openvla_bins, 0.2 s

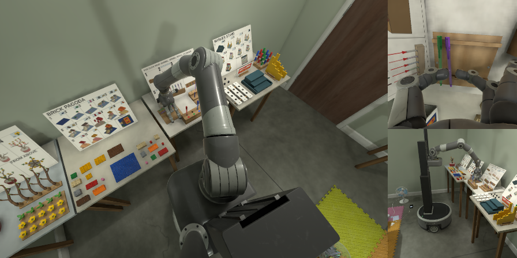R -196 -154 1118, -5 44 89, 58 74 -34, 12, tips 0 -19 158, 30 123 158, 0 17 160, -30 119 162. Base. Head -25 60. Camera 1706, 0 -50 -87

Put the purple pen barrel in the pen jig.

127 129 130 130 128 128 21 128 128 128 128 128 128 128 128 128 128 128 128 128 128 128 128 128
